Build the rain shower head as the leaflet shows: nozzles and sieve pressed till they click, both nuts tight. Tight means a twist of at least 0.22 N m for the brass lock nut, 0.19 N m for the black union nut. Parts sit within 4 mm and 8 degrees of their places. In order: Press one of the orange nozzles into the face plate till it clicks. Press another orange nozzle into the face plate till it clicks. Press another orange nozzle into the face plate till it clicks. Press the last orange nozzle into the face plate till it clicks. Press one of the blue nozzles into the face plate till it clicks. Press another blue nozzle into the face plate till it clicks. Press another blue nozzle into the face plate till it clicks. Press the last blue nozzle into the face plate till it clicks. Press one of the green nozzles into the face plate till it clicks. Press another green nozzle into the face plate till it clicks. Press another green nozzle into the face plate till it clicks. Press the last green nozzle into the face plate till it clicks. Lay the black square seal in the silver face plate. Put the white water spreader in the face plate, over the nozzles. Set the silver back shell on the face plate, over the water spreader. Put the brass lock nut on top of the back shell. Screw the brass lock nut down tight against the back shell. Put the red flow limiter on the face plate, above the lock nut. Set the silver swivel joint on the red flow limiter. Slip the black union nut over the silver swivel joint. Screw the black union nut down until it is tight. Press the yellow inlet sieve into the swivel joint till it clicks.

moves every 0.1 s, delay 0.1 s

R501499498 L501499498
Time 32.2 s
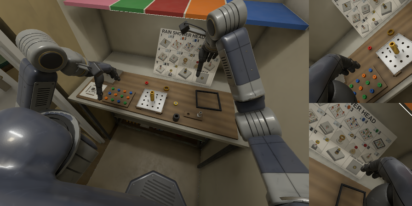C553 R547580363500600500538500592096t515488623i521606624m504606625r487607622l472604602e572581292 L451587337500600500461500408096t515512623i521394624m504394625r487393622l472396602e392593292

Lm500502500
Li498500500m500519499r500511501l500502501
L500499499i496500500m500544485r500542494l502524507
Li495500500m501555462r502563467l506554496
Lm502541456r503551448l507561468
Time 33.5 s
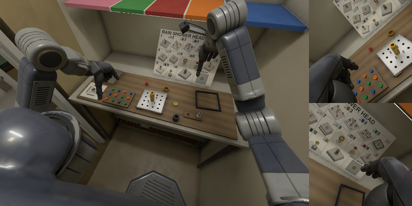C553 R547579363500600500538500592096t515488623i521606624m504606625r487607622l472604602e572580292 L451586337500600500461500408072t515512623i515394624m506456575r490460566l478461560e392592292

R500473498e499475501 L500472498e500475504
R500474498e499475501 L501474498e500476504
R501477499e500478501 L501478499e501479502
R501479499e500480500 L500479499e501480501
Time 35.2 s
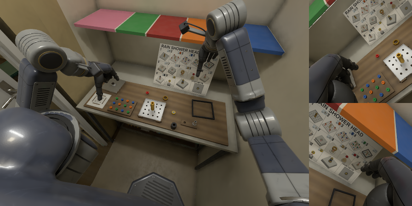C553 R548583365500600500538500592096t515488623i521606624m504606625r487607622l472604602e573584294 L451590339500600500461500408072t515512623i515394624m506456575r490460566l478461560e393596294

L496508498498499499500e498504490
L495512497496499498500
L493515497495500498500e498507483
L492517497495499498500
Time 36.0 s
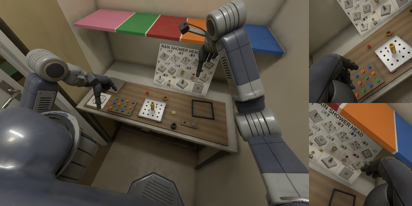C553 R548583365500600500538500592096t515488623i521606624m504606625r487607622l472604602e573584294 L446605337508599486463490408072t515512623i515394624m506456575r490460566l478461560e392603279

L494530492495499493500e508515469
L496531491495498492500e511515467
L498532490496498491500e514516467
L501532489497498490500e517517467
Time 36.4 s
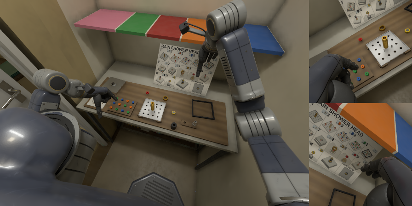C553 R548583365500600500538500592096t515488623i521606624m504606625r487607622l472604602e573584294 L444619334520596478463486408072t515512623i515394624m506456575r490460566l478461560e396610265

L505532490498498489500e521518468
L509531491500498488500e525517470
L512530493502497487500e529517472
L516528496503497487500
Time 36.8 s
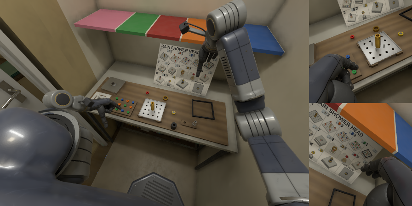C553 R548580362500600500539500592096t515488623i521606624m504606625r487607622l472604602e573581291 L447630327537590477464491407072t515512623i515394624m506456575r490460566l478461560e406614248

L520524500505497487500e534517480
L523520505507496487500
L524516509509495488500e538515489
L526511513510495490500e540515494
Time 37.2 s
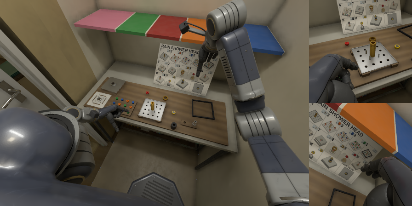C553 R548580362500600500539500592096t515488623i521606624m504606625r487607622l472604602e573580291 L457641329556582487469506405072t515512623i515394624m506456575r490460566l478461560e421622238

L527507516511496491500e539514500
L528503518511497492500e538513506
L528498518509499494500e536512511
L528494517508501497500e532511516
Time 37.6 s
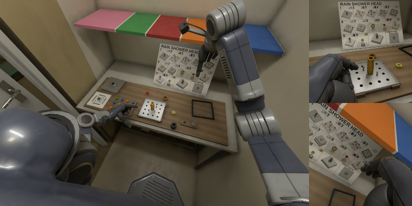C553 R548580362500600500539500592096t515488623i521606624m504606625r487607622l472604602e573581291 L469643337567574503476525406072t515512623i515394624m506456575r490460566l478461560e438628237

L528492514506503499500e528510518
L526490512505505501500e524508522
L523488511504506503500e520507524
L518487510503507505500
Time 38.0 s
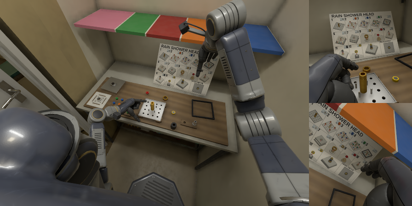C553 R548583365500600500538500592096t515488623i521606624m504606625r487607622l472604602e573584294 L481643347567574506471534410072t515512623i515394624m506456575r490460566l478461560e450635248

L512487509503507508500
L507488509503506509500
L502489510502505510500
L497489510502504512500e499501527
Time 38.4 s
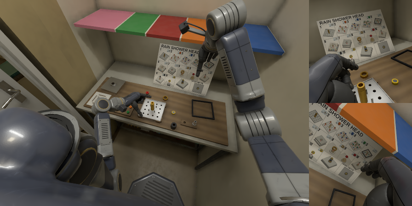C553 R548583365500600500538500592096t515488623i521606624m504606625r487607622l472604602e573584294 L485638352559581503459533415072t515512623i515394624m506456575r490460566l478461560e455637259

L492491509502503513500
L485492509502502515500e488499526
L483494508502502514500
L483496506501501514500e487498519
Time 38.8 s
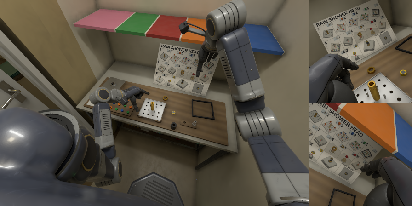C553 R548583365500600500538500592096t515488623i521606624m504606625r487607622l472604602e573584294 L480635356542591503449526418072t515512623i515394624m506456575r490460566l478461560e453637270

L482496505500500514500
L480497503500500513500e484497515
L481498502499500512500
L480499501499499512500e485496510
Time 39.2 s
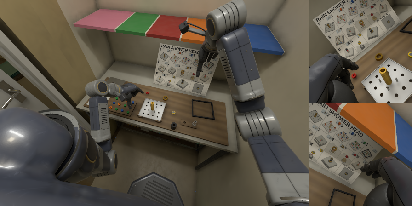C553 R548583365500600500538500592096t515488623i521606624m504606625r487607622l472604602e573584294 L471634359523597503444515418072t515512623i515394624m506456575r490460566l478461560e447636277

L482499500499499511500
L483499499499498509500e487497506
L486499499499498507500
L487500499499499507500e490497504
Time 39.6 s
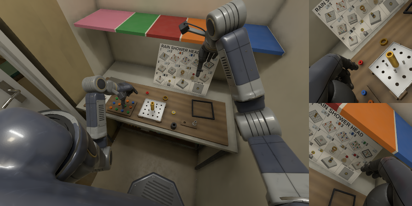C553 R548583365500600500538500592096t515488623i521606624m504606625r487607622l472604602e573584294 L463634359509600501445506417072t515512623i515394624m506456575r490460566l478461560e442635281

L490499499499500505500
L493499498500499503500
L497500498500499502500
hold
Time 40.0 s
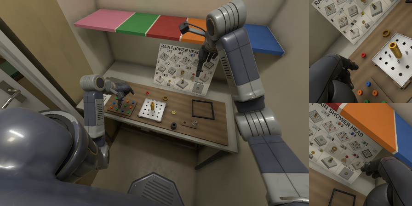C553 R548583365500600500538500592096t515488623i521606624m504606625r487607622l472604602e573584294 L458634359501600500446501416072t515512623i515394624m506456575r490460566l478461560e439634282

L501499499
hold
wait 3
L501498498
L501498497
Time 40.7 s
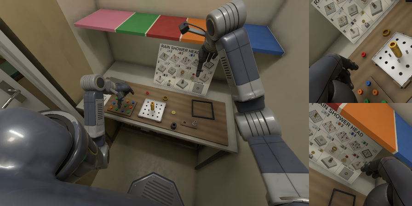C553 R548583365500600500538500592096t515488623i521606624m504606625r487607622l472604602e573584294 L458634359500600500446500416072t515512623i515394624m506456575r490460566l478461560e439634282

hold
hold
hold
L500503501500503500500t500492502i500508502
L500508503500506500500t500488501i500511501
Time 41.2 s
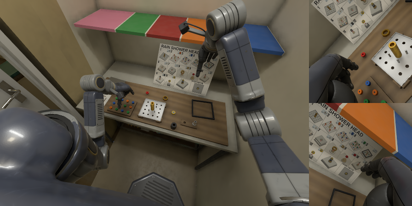C553 R548583365500600500538500592096t515488623i521606624m504606625r487607622l472604602e573584294 L458634359500600500446500416072t515512623i515394624m506456575r490460566l478461560e439634282

L500514506500509500500t500489501i500512501
L500519508500512500500t500489500i500512500
L500522509501514500500t500489500i500513500
L501522510501515500500t500488500i500512500
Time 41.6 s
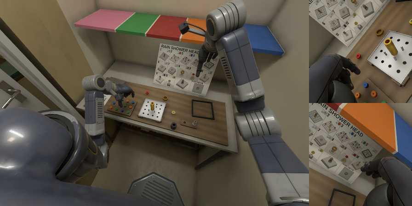C553 R548583365500600500538500592096t515488623i521606624m504606625r487607622l472604602e573584294 L458640362500600499435500424051t515499625i516409625m506456575r490460566l478461560e438634283

L501521510500515500500t500489500i500512500
L500521510500514500500t500490500i500512500e490495509
L499521510501514500500t500491500i500507500
L499520509501513500500t500491500i500505500
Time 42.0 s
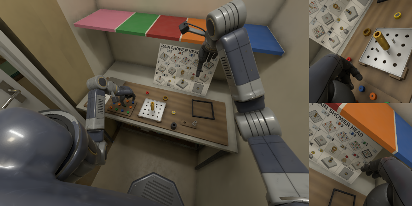C553 R548583365500600500538500592096t515488623i521606624m504606625r487607622l472604602e573584294 L458650367500600499420500441029t515485625i516425626m506456575r490460566l478461560e436632286

L500515506501510500500t500499499i500505499l500500499
L500509503500507500500t501490498i501516497m500500497r500500498l501499498
L501504501t500499500i500501500m500500499r500500499l501500500
L501501499t500489498i500507498m500500499r500500498l500500499
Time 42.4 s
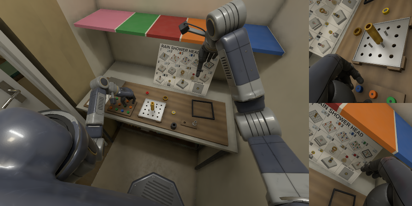C553 R548583365500600500538500592096t515488623i521606624m504606625r487607622l472604602e573584294 L457658370500600500411500454017t515478624i516434625m506457574r490460566l479461559e433631289

Lt499501501i499493502m500500502r500500501l500500501
Li499495501
L500499499t499507501i499491501
L500501499t500505500
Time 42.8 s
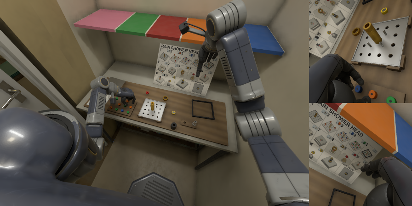C553 R548583365500600500538500592096t515488623i521606624m504606625r487607622l472604602e573584294 L457658370500600500411500455013t515474624i515433625m506457574r490460566l479461559e433631289

L500504499
L500505498
L500504498
L500503499
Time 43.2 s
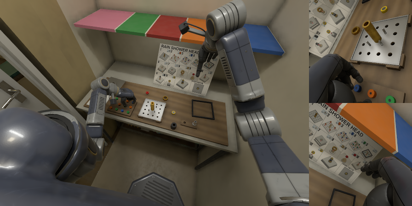C553 R548583365500600500538500592096t515488623i521606624m504606625r487607622l472604602e573584294 L457660370500600500411500455021t515478624i515428625m506457574r490460566l479461560e434631289

L500504499
L501504499501500501500
L501503498
L501502498
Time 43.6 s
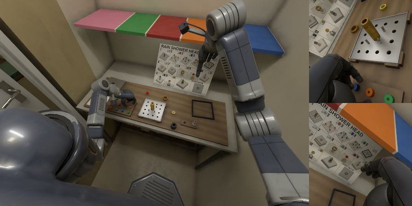C553 R548583365500600500538500592096t515488623i521606624m504606625r487607622l472604602e573584294 L457662371500600500411500454021t515478624i515428625m506457574r490460566l479461560e434631288

L500502498
L500503498
L501504499
L501504499
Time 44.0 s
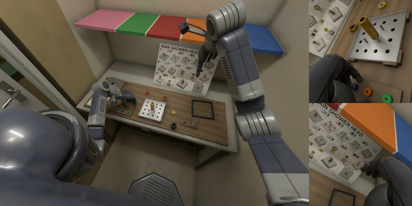C553 R548583365500600500538500592096t515488623i521606624m504606625r487607622l472604602e573584294 L457663370500600500411500454021t515478624i515428625m506457574r490460566l479461560e435632287

L500503499
L500502499
hold
L500500498
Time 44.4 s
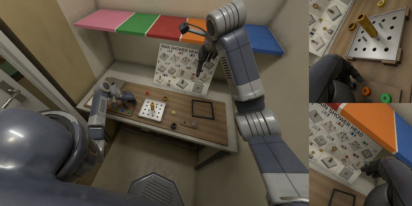C553 R548583365500600500538500592096t515488623i521606624m504606625r487607622l472604602e573584294 L457665370500600500411500455021t515478624i515428625m506457574r490460566l479461560e435632287

L500500498
L501500499
L501500500
L501500499
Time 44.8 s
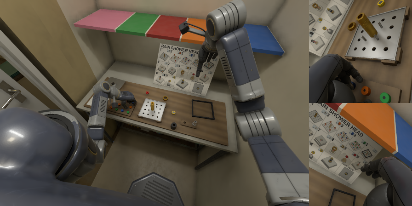C553 R548583365500600500538500592096t515488623i521606624m504606625r487607622l472604602e573584294 L457666370500600500411500454021t515478624i515428625m506457574r490460566l479461560e435632287

L501500499
L501501499
hold
L500500498
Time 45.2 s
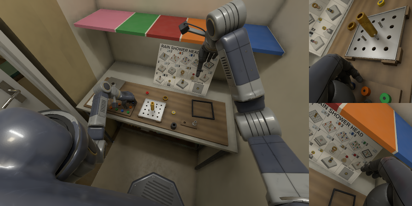C553 R548583365500600500538500592096t515488623i521606624m504606625r487607622l472604602e573584294 L457666371500600500411500454021t515478624i515428625m506457574r490460566l479461560e435632287

L500500498
L501500498
L501501498
hold
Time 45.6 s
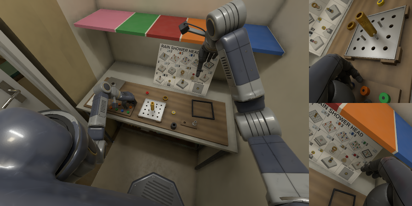C553 R548583365500600500538500592096t515488623i521606624m504606625r487607622l472604602e573584294 L457667370500600501411500454021t515478624i515428625m506457574r490460566l479461560e435632287

L500499499
L501499499
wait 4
Lt500497500i500502500
Lt500495500i500504500
hold
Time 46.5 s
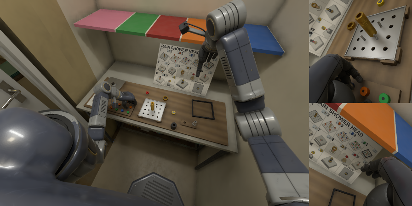C553 R548583365500600500538500592096t515488623i521606624m504606625r487607622l472604602e573584294 L457667370500600500411500455020t515478624i515428625m506457574r490460566l479461560e435632287

Lt500496500i500504500
L501499498t500497500i500504500
Lt500497500i500504500
Lt500497500i500504500
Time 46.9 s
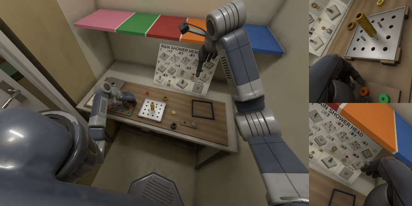C553 R548583365500600500538500592096t515488623i521606624m504606625r487607622l472604602e573584294 L457667370500600501411500454012t515472624i515433625m506457574r490460566l479461560e435632287

L500499499t500497500i500505500
Lt500497500i500505500
Lt500497500i501505500
Lt500497500i501505500
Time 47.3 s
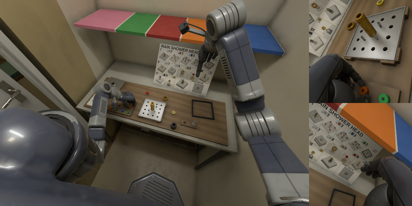C553 R548583365500600500538500592096t515488623i521606624m504606625r487607622l472604602e573584294 L457667370500600500411500455006t515469624i515438626m506457574r490460566l479461560e435632287

Lt500501500i500501500
Lt501493498i501508497m500500499r500500499l500500499
Lt501485495i502514494m500500497r500500497l500500497
Lt502480493i503518493
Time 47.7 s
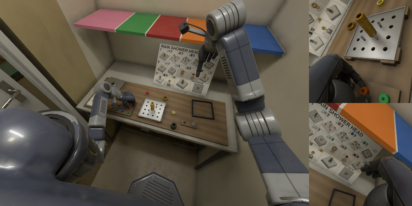C553 R548583365500600500538500592096t515488623i521606624m504606625r487607622l472604602e573584294 L457667370500600500411500454005t515469624i516441625m506457574r490460566l479461559e435632287

Lm500500497r500500497l501500497
Lt501486496i502512496m500500497r500500497l501499498
Lt501493498i501507498m500500497r500500497l501499498
Lm500500497r500500497l500500498
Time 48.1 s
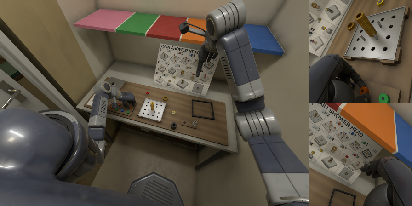C553 R548583365500600500538500592096t515488623i521606624m504606625r487607622l472604602e573584294 L457667370500600500411500454003t515467624i516441625m506456570r490460562l479460556e435632287

Lm500500497r500500497l500500498
Lt501492498m500500497l500500498
Lm500500497r500499498l500499498
hold
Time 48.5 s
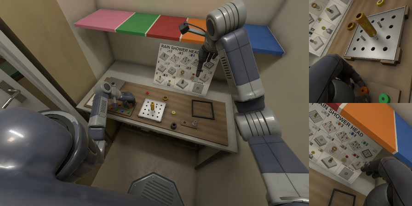C553 R548583365500600500538500592096t515488623i521606624m504606625r487607622l472604602e573584294 L457667370500600500411500454004t515468624i516441625m506456567r491460559l479460553e435632287

Li501507498m500500497r499499498l500499498
hold
hold
L500497499m500499499r500498499l500499500
L500496499
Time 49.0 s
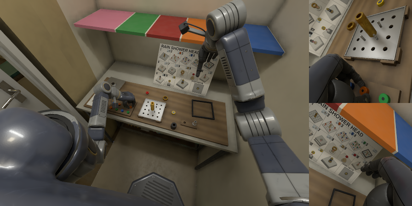C553 R548583365500600500538500592096t515488623i521606624m504606625r487607622l472604602e573584294 L457667370500600500411500454004t515468624i516440625m507456563r490459556l478459551e435632287

L500494499
L500494499
L500494499
L500494498
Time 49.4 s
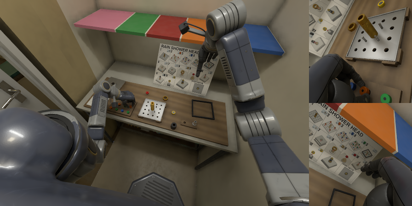C553 R548583365500600500538500592096t515488623i521606624m504606625r487607622l472604602e573584294 L457665370500600501411500455005t515468624i516440625m507455563r490457556l478458551e435632287

L501494498
L501495498
L501493499
L500491499
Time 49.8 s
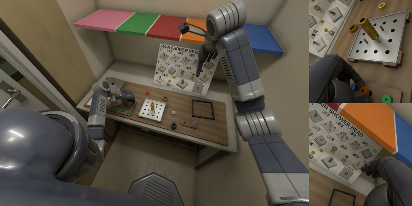C553 R548583365500600500538500592096t515488623i521606624m504606625r487607622l472604602e573584294 L457663370500600500411500454005t515468624i516440625m507455563r490457556l478458551e435632287

L500489499
L500489498
L501493498
hold
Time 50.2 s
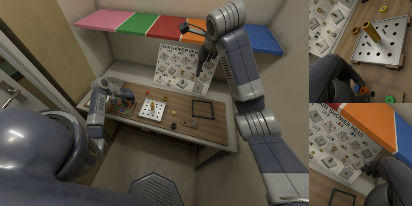C553 R548583365500600500538500592096t515488623i521606624m504606625r487607622l472604602e573584294 L457659370500600501411500455005t515468624i516440625m507455563r490457556l478458551e434631288

L500499499
L500499499
L501499499
L507499501
L515499504
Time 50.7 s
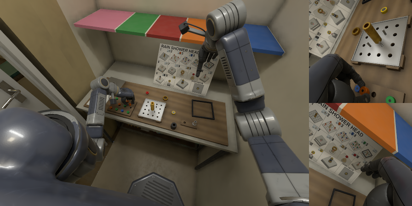C553 R548583365500600500538500592096t515488623i521606624m504606625r487607622l472604602e573584294 L457658370500600500411500455005t515468624i516440625m507455563r490457556l478458551e434631289

L524499506
L530498507500500499500
L530498509
L529499510
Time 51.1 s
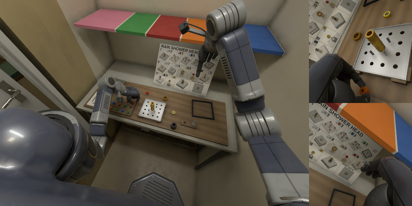C553 R548583365500600500538500592096t515488623i521606624m504606625r487607622l472604602e573584294 L467658373500600500411500454005t515468624i516440625m507455563r490457556l478458551e436630292

L529500511
L529500511
L528502510
L525504510
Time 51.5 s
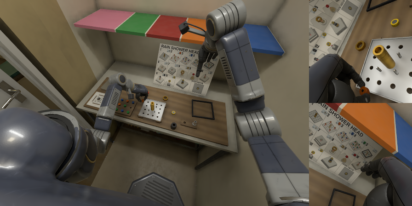C553 R548583365500600500538500592096t515488623i521606624m504606625r487607622l472604602e573584294 L479658378500600500411500454005t515468624i516440625m507455563r490457556l478458551e438628298

L516508506t501491497i501509497
L506512501t501492498i501507498
L501509499
hold
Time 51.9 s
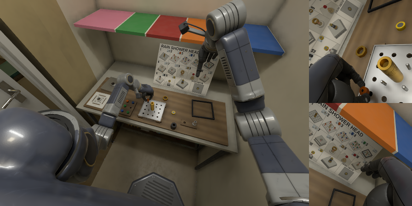C553 R548583365500600500538500592096t515488623i521606624m504606625r487607622l472604602e573584294 L486662381500600500411500454004t515467624i516440625m507455563r490457556l478458551e440627300

hold
hold
L500499498
L500500498
L499500498
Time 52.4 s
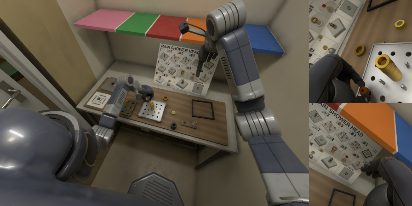C553 R548583365500600500538500592096t515488623i521606624m504606625r487607622l472604602e573584294 L486663381501600500411501454004t515467624i516440625m507455563r490457556l478458551e440628300

L499501498
hold
L500501499
L500501500i501509497
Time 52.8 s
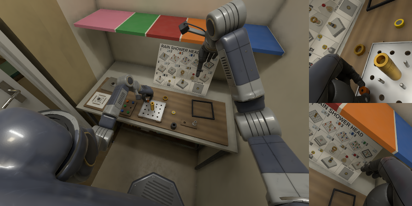C553 R548583365500600500538500592096t515488623i521606624m504606625r487607622l472604602e573584294 L486664381501600500411501454004t515467624i516440625m507455563r490457556l478458551e440628300

L500501500
L500501499
L500501499
L500501499
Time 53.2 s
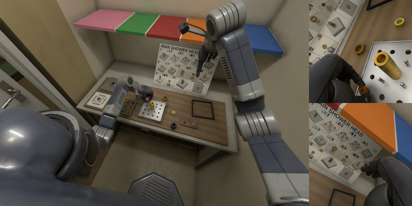C553 R548583365500600500538500592096t515488623i521606624m504606625r487607622l472604602e573584294 L486664382501600500411501454004t516467624i516441625m507455563r490457556l478458551e440628300

L500501499t502490497i502510497
L500502498t502488496i502512496
L500502498t502486496i503514496
L500499499t501485495i502516494
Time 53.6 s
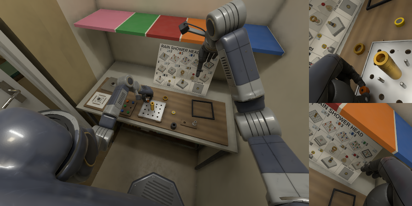C553 R548583365500600500538500592096t515488623i521606624m504606625r487607622l472604602e573584294 L486665382501600500411501454003t516466624i516441625m507455563r490457556l478458551e440628300

Lt501484495i502517494
Li502517493
hold
hold
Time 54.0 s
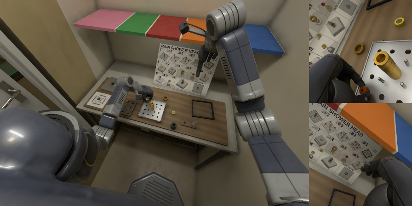C553 R548583365500600500538500592096t515488623i521606624m504606625r487607622l472604602e573584294 L486665382501600500411501454003t516466624i516441625m507455563r490457556l478458551e440628300

hold
Lt501488496i502512496l500500499
L500499498t501493498i501507498
hold
Li501508497
L501500498
